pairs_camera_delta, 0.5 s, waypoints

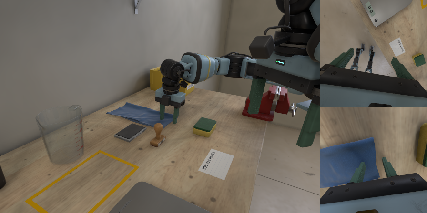R 35 51 850, -5 91 42, 87 24 -43, 49. L 209 26 368, -2 92 40, -26 -39 88, 110. Camera 403, 2 -92 -40

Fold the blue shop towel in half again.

R: position x=+0 y=+12 z=+5 rotation rx=+0.0 ry=+0.0 rz=+0.1 grip=-1 | L: rotation rx=-0.2 ry=+0.0 rz=-0.2
